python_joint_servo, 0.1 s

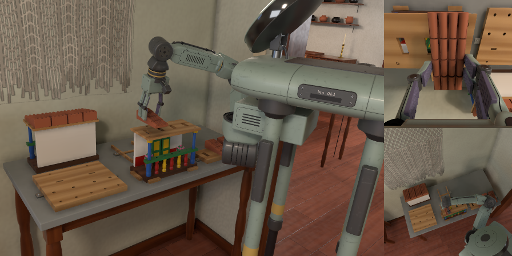R joints 71 117 -57 118 118 -100 78, 599 -17 229, 19 -8 -98, 34 94 -1, 55. Torso joints 553. Base. Camera -108 941 590, 45 -83 -33, -86 -50 7
arm.servo_j([1.239, 2.041, -0.996, 2.067, 2.062, -1.748, 1.356])
arm.gripper.move(0.055)
torso.move(0.553)
base.move(0.000, 0.000, 0.000)

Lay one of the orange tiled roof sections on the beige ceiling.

arm.servo_j([1.178, 2.006, -1.016, 2.080, 2.023, -1.751, 1.408])
arm.gripper.move(0.046)
